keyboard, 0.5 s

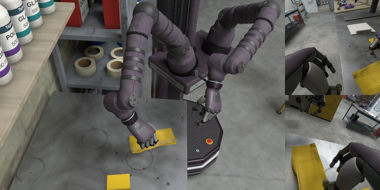R 9 1005 737, 3 99 14, 85 5 -53, 20, tips 15 17 139, 15 67 141, 6 35 80, -9 32 70, -22 32 63. L 220 949 811, -42 91 -2, -21 -7 98, 17, tips 15 -18 139, 15 -66 141, 7 -35 80, -9 -32 70, -22 -32 63. Camera 1968, 0 71 71, 100 0 0

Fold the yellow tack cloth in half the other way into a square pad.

R> d13 f1 w14 k3 q19 l1 L> d30 r26 w23 k2 e2 j2 x1
